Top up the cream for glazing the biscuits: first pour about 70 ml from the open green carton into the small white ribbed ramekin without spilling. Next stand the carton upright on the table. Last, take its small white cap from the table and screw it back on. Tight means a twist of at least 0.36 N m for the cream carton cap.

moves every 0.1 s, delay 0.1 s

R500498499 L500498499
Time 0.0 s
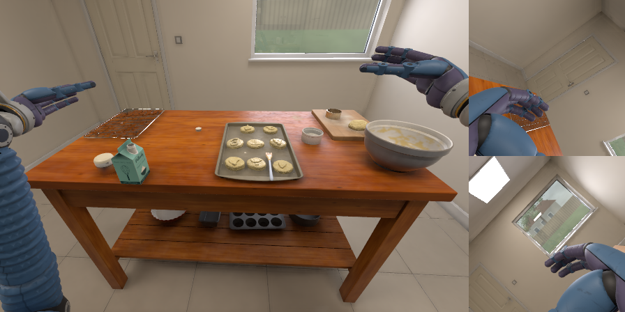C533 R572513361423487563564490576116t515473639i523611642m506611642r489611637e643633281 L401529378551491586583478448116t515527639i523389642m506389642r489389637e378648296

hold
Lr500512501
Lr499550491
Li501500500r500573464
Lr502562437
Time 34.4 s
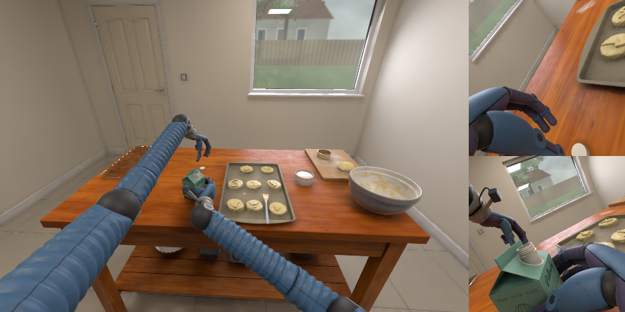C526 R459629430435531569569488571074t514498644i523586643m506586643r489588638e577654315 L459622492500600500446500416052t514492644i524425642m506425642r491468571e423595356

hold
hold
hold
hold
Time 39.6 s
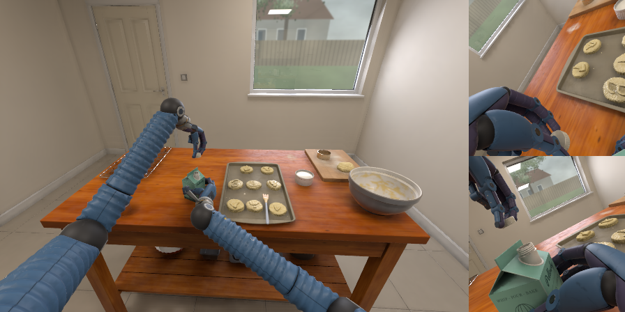C526 R459629430434531569569488571074t514498644i523586643m506586643r489588638e577654315 L461596448498600498452498412024t515478645i524438642m506440642r490464558e400612344

L505497458497498501500
L504503468498498501500
L503510478
L501515487
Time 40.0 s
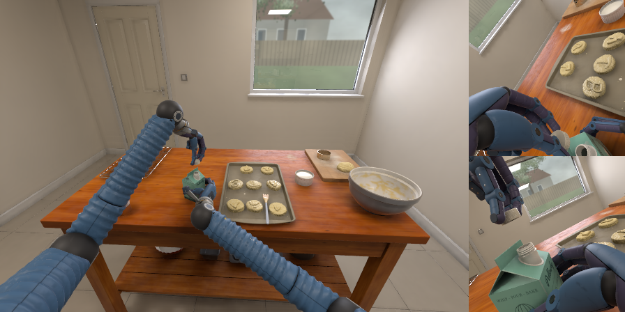C526 R459629430434531569569488571074t514498644i523586643m506586643r489588638e577654315 L463597433497600496455496411024t515478645i524438642m506440642r490464558e395618339

L501516492t501491500i499507498m500503499r500500499
L501513495
L501508497
Lt501490500
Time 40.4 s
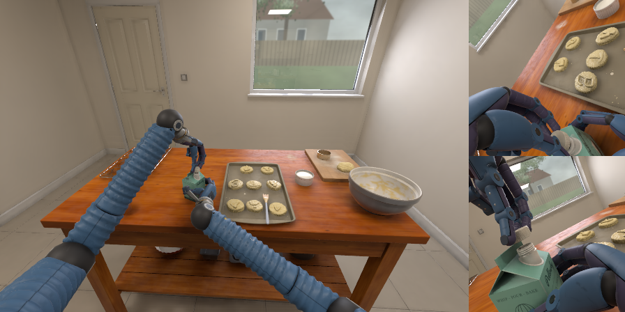C526 R459629430435531569569488571074t514498644i523586643m506586643r489588638e577654315 L463604430497600496455495411024t515478645i524438643m506440642r490464557e394623335

hold
hold
hold
hold
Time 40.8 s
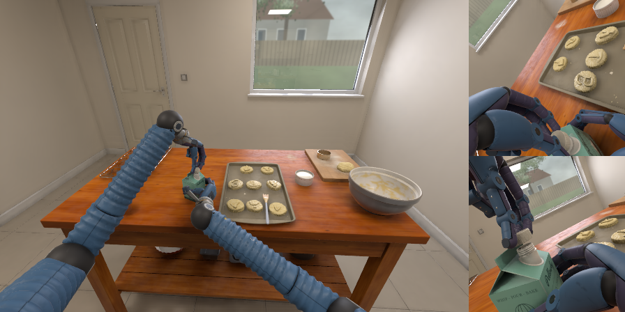C526 R459629430435531569569488571074t514498644i523586643m506586643r489588638e577654315 L463604430497600496455495411024t515478645i524438643m506440642r490464557e393623335

L502499499t501491500m500502499
hold
Li499506498
Lt501492500
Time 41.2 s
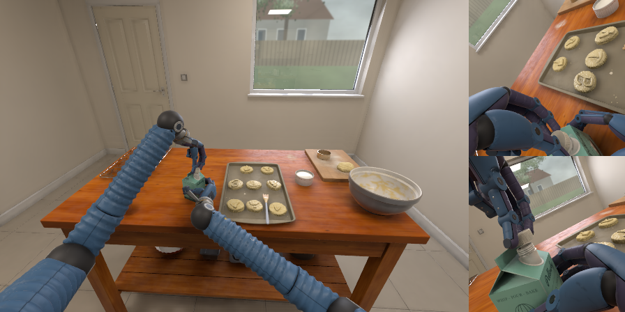C526 R459629430435531569569488571074t514498644i523586643m506586643r489588638e577654315 L463604430497600495455495411025t515478644i524438643m506440642r490464557e394623335

hold
hold
Lt501493500
L500500499
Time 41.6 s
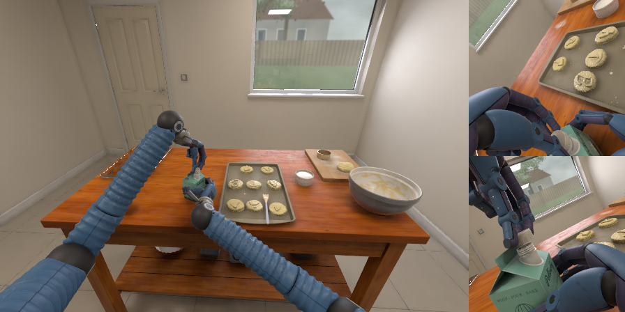C526 R459629430435531569569488571074t514498644i523586643m506586643r489588638e577654315 L463604430497600495455495411025t515478644i524438643m506440642r490464557e394623335

L500501499
L499502499
L500502498
L500502498
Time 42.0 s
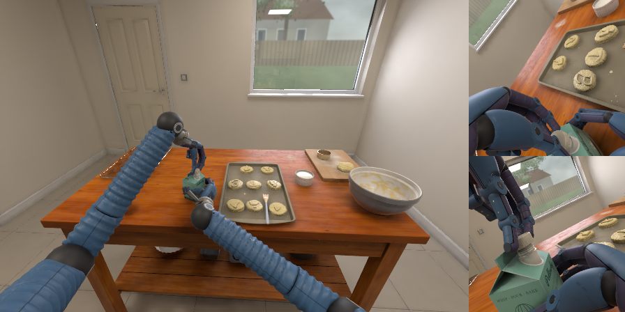C526 R459629430435531569569488571074t514498644i523586643m506586643r489588638e577654315 L462606430497600495455495411025t515478644i524438643m506440642r490464557e393624335

L501502499
L501501499
L501501499
L501501499
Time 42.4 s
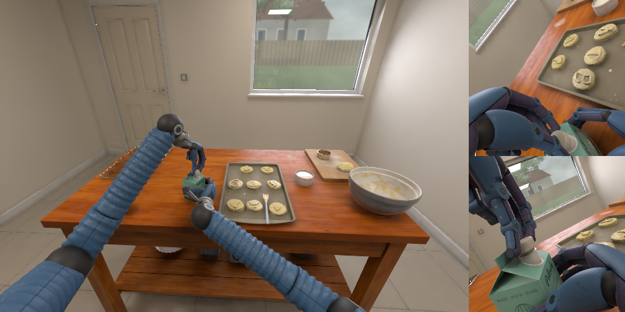C526 R459629431435531569569488571074t514498644i523586643m506586643r489588638e577654315 L462607430497600496455495411025t515478644i524438643m506440642r490464557e393625334

L501501499
Lt501491501i499507498
Rt503533503r501495499 L501498499t501488500i498508497m500503499
hold
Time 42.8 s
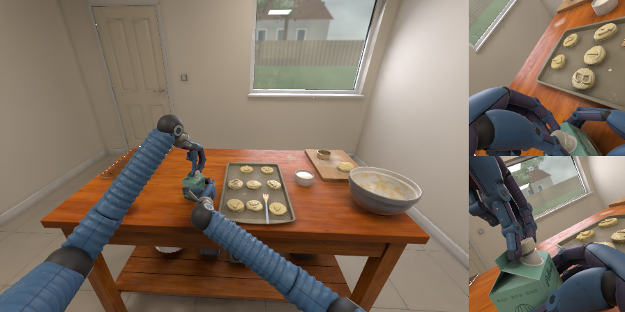C526 R459629431434531569569488571074t514498644i523586643m506586643r489588638e577654316 L462608430497600496455495411025t515479645i524438642m506440642r490464557e393625334

hold
hold
hold
hold
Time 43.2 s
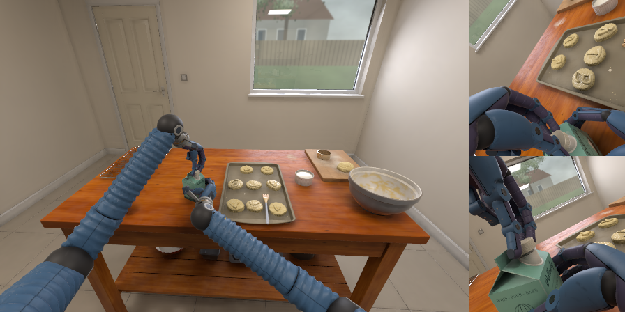C526 R459629431435531569569488571074t515498644i523586643m506586643r490588637e577654315 L463607430497600495455495411024t515478644i523438642m506440642r490464557e393625334

L501498499500507500500
L500498499500514500500t501482500i499511497m500506498r500500501
L500499499500518500500t501481500m500507498
L501499499500519500500t501487500i499509497m501504498
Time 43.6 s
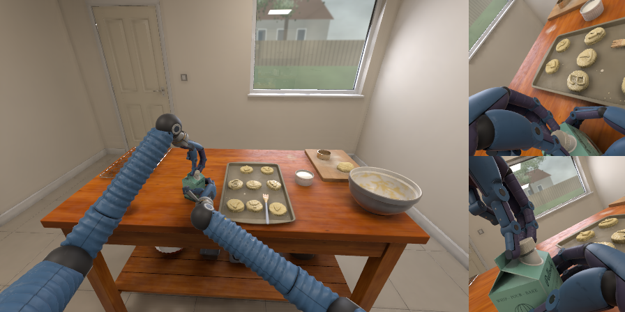C526 R459629430435531569569488571074t515498644i523586643m506586643r490588637e577654315 L462607430497600496444495417024t515477644i524438643m506440642r490464558e392624334

L501499499500519500500t501486500i498510496m500505498
L501499499501517499500t501489500i498508497m500504498
L501498498502512497500t500496501i500503500m500502500
L501498497503504496500t500499500i501500500m500500501
